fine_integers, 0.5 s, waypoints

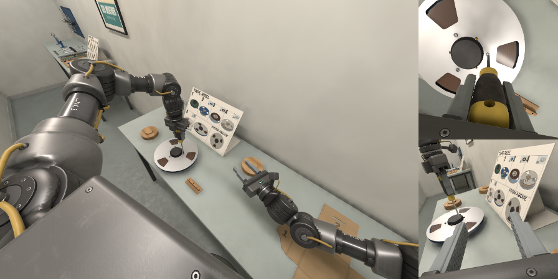R 498 96 213, 50 86 -9, 86 -50 0, 55. L 527 455 190, 1 0 -100, 9 -100 0, 33. Base. Head 30 46. Camera 121 40 749, 60 35 -72, 50 -87 0
49837,9641,21278,-16643,-9576,-15268,5463,52705,45543,19030,31348,1390,79,3296,0,0,0,5217,8038

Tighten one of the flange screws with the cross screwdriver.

49743,9681,21088,-16662,-9565,-15266,5463,52805,45454,18961,26208,17189,-38,47,0,0,1,5210,8039
